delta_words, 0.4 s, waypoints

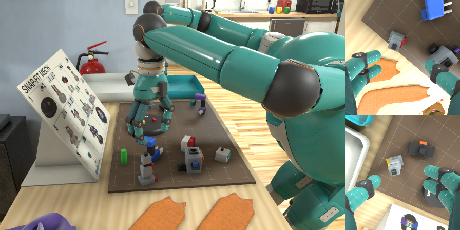R -68 321 1117, 1 100 0, 62 0 -78, 62, tips 0 -40 145, 12 38 146, -12 38 146. L -44 322 626, 0 100 0, 69 0 72, 61, tips 0 40 146, 12 -38 147, -12 -38 147. Base. Camera 1302, 0 41 91, 100 -1 0

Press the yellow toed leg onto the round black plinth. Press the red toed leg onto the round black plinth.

R left 19 down 28 away 7 ccw 11 open 1t500500501i500500500m500500500 L left 18 down 27 near 7 cw 14 open 1t500500500i500500500m500500500
